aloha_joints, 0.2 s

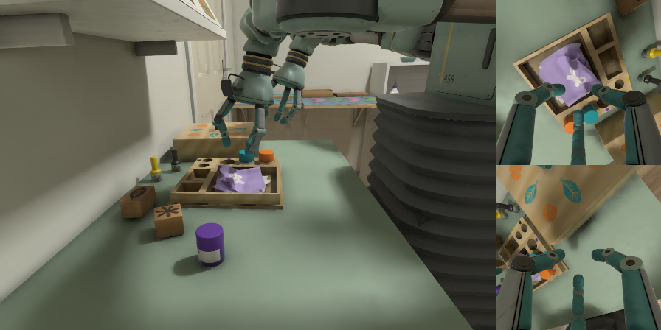R joints 107 57 -105 131 -126 84 33, 456 -221 119, 36 13 -93, -87 -31 -38, 47, tips 0 -32 147, 27 16 146, -27 16 146. L joints 94 13 -91 95 -134 110 50, 527 7 101, 22 4 -98, 97 6 22, 47, tips 0 31 146, 27 -16 147, -28 -16 146. Torso joints 262. Base. Camera 455 566 261, 10 -93 -35, -99 -10 -3
[1.647, 0.227, -1.589, 1.655, -2.341, 1.913, 0.879, 0.33, 0.000, 0.031, 0.146, 0.027, -0.016, 0.147, -0.028, -0.016, 0.146, 1.875, 0.989, -1.831, 2.287, -2.198, 1.462, 0.581, 0.33, 0.000, -0.032, 0.147, 0.027, 0.016, 0.146, -0.027, 0.016, 0.146, 0.262, 0.000, 0.000, 0.000]

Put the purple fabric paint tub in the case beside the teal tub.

[1.649, 0.413, -1.601, 1.800, -2.372, 1.902, 0.907, 0.33, 0.000, 0.031, 0.146, 0.027, -0.016, 0.147, -0.028, -0.016, 0.146, 1.875, 0.991, -1.831, 2.287, -2.198, 1.461, 0.580, 0.33, 0.000, -0.032, 0.147, 0.027, 0.016, 0.146, -0.027, 0.016, 0.146, 0.262, 0.000, 0.000, 0.000]
